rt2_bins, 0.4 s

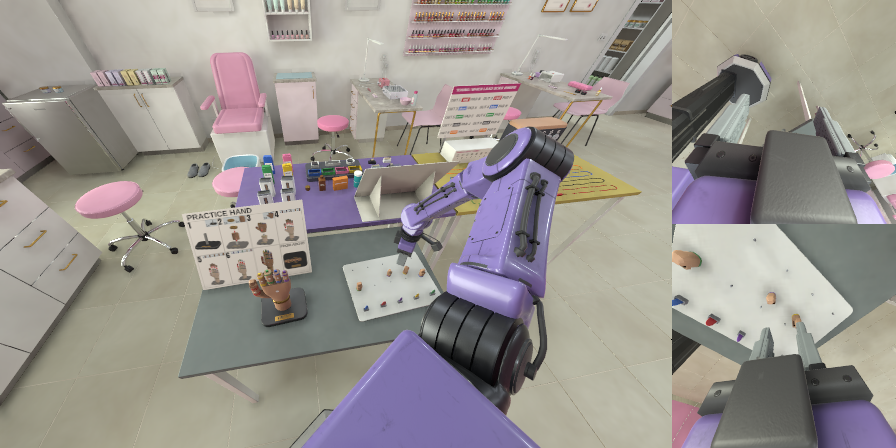R 321 -575 119, 0 0 -100, 36 -93 0, 35. L 299 440 369, 0 0 -100, 99 12 0, 94. Head -42 45. Camera 111 -54 801, 53 -47 -71, -67 -74 0

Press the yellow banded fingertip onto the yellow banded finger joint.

0 120 110 104 129 128 122 161 128 128 128 128 128 128 0 128 128
